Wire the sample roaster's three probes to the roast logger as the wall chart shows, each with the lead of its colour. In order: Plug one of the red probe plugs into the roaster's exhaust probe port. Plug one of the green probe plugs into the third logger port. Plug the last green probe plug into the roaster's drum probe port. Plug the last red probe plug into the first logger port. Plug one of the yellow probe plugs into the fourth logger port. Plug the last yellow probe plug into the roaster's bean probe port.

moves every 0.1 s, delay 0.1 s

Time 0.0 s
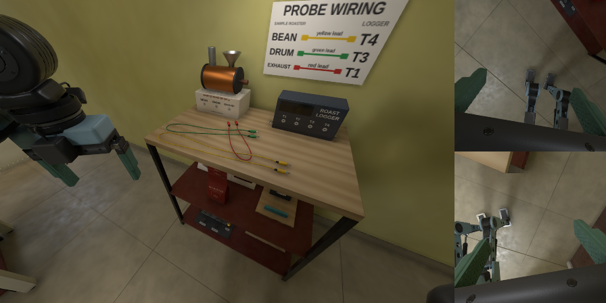C541 R605551280500600500599500514110e637501210 L439560300500600500599500514110e380539263 E492540

hold
B502500496
B507499486
B513497473
B520496460
B526495448
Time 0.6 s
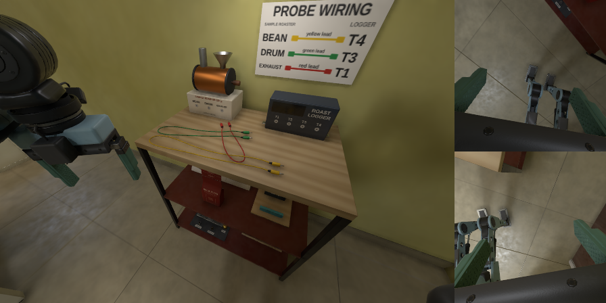C541 R605551280500600500599500514110e637501211 L439560301500600500599500514110e379539260 E492540

B530494438
B533492431
B536491427
B537491425
B536492425
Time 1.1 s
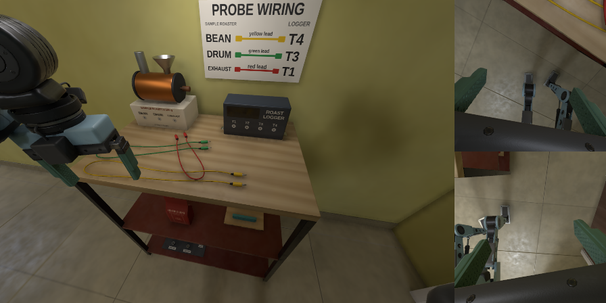C541 R605551280500600500599500514110e637501209 L439560300500600500599500514110e380539263 E492540

B534492429
B532493435
B528494443
B522495453
B516497465
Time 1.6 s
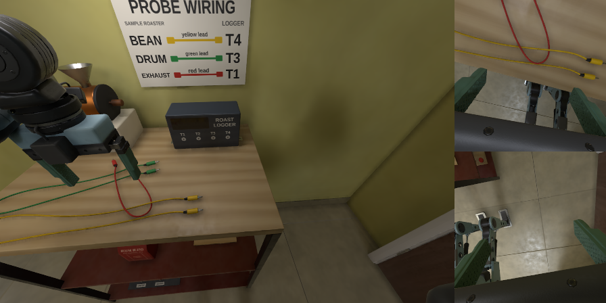C541 R605551279500600500599500514110e637501209 L439560300500600500599500514110e380539263 E492541

B510498479
hold
hold
hold
hold
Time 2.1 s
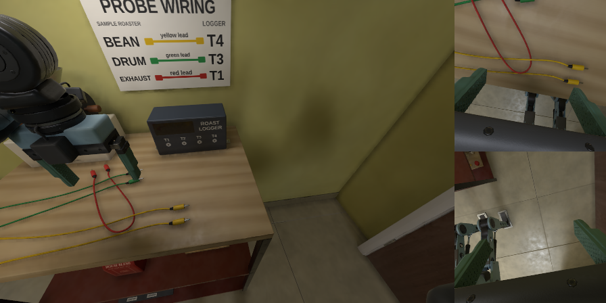C541 R605551280500600500599500514110e637501210 L439560301500600500599500514110e380539264 E492540

hold
hold
E509500
E528500
E546500
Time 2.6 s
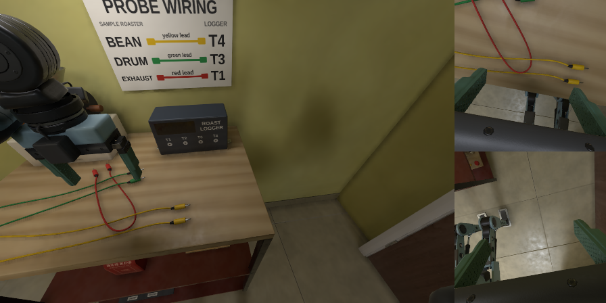C541 R606551276500600500599500510110e636501205 L441560303500600500599500510110e381539268 E494540

E549500
hold
hold
hold
hold
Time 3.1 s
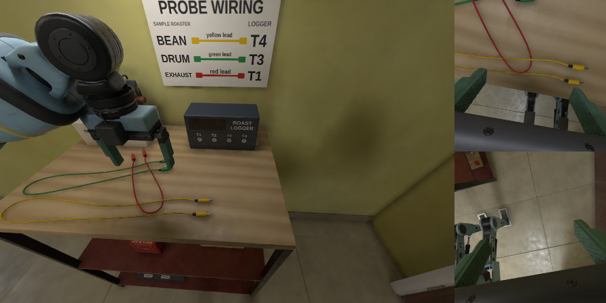C541 R613551257500600500600500494110e630501182 L454560312500600500600500494110e390539287 E504540

hold
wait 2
L493504507502497501460e493496495
L486508515504493501460e487491490
L477512522506490501460e482487485
L472515528508488502500e480487483
